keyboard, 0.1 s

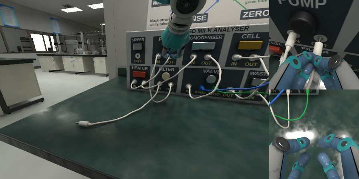R 469 -30 138, 18 82 54, 49 40 -77, 22, tips 0 -18 123, 18 0 123, 0 18 123, -18 0 123. L 135 10 451, 10 59 80, 76 -57 32, 0, tips 0 2 121, 6 0 124, 0 -7 121, -9 0 121. Base. Head 19 19. Camera 195, 0 33 95, 100 0 0

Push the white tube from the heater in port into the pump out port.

L> a1 f1 w1
